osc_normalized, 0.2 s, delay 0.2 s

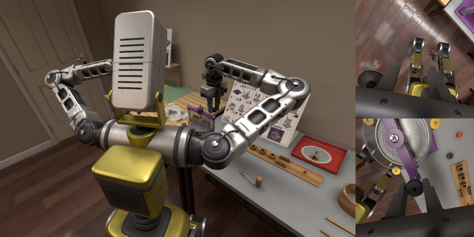R 367 -168 292, 0 0 -100, 77 -64 0, 28. L 246 174 323, 0 0 -100, -4 -100 0, 48. Base. Camera -339 -269 704, 78 31 -54, 31 -95 -10

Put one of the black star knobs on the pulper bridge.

[0.001, -0.001, -0.058, 0.000, 0.000, 0.000, 0.67, 0.000, 0.000, 0.000, 0.000, 0.000, 0.000, 0.13, 0.000, 0.000, 0.000]
